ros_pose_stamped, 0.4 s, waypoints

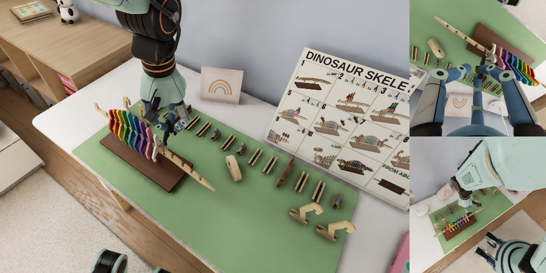R 394 -68 203, 1 0 -100, 32 95 0, 18, tips 0 -23 147, 12 6 148, -13 7 148. Base. Camera 69 -253 600, 60 18 -78, 29 -96 0
pose: {position: {x: 0.3936, y: -0.0682, z: 0.2030}, orientation: {x: 0.161, y: 0.987, z: 0.001, w: 0.006}}
gripper: {position: 0.0179}
thumb: {thumb_x: 0.0000, thumb_y: -0.0225, thumb_z: 0.1468}
index: {index_x: 0.0123, index_y: 0.0056, index_z: 0.1479}
middle: {middle_x: -0.0129, middle_y: 0.0071, middle_z: 0.1482}
base: {forward: 0.0000, left: 0.0000, turn_left: 0.000}

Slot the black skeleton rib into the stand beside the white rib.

pose: {position: {x: 0.3683, y: -0.0594, z: 0.1734}, orientation: {x: 0.161, y: 0.987, z: 0.002, w: 0.000}}
gripper: {position: 0.0033}
thumb: {thumb_x: 0.0000, thumb_y: -0.0217, thumb_z: 0.1463}
index: {index_x: 0.0078, index_y: 0.0049, index_z: 0.1463}
middle: {middle_x: -0.0087, middle_y: 0.0069, middle_z: 0.1467}
base: {forward: 0.0001, left: 0.0003, turn_left: 0.000}
